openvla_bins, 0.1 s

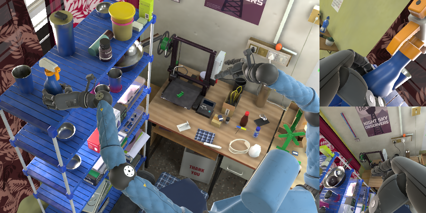R 239 -135 1417, -80 16 58, 47 -43 77, 71, tips 17 -13 122, 29 104 124, 6 44 75, -13 40 67. L -416 -64 1467, -64 -40 66, 76 -47 45, 46, tips 17 -13 124, 26 -76 125, 6 -75 125, -15 -74 121. Camera 1198, 6 -63 -78

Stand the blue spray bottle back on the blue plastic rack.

128 128 128 128 128 128 187 128 128 128 128 128 128 128 128 128 128 128 128 128 128 128 128 128 128 133 128 129 128 128 127 128 128 127 128 128 128 128
